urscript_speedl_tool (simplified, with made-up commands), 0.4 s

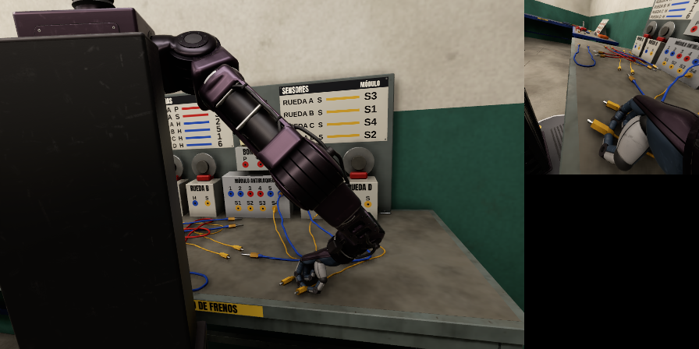R 69 425 611, -35 90 -27, -61 0 79, 2, tips 15 27 90, 16 44 91, 5 38 52, -9 36 47, -18 35 43. Base. Camera 423, -2 22 97, 100 7 0

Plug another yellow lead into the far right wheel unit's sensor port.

speedl(in_tool([0.004, 0.002, -0.008, 0.00, 0.00, 0.00]), a=5)
rq_move(255)
set_thumb([0.000, 0.000, 0.000])
set_index([0.000, 0.000, 0.000])
set_middle([0.000, 0.000, 0.000])
set_ring([0.000, 0.000, 0.000])
set_little([0.000, 0.000, 0.000])
set_base([0.000, 0.000, 0.000])
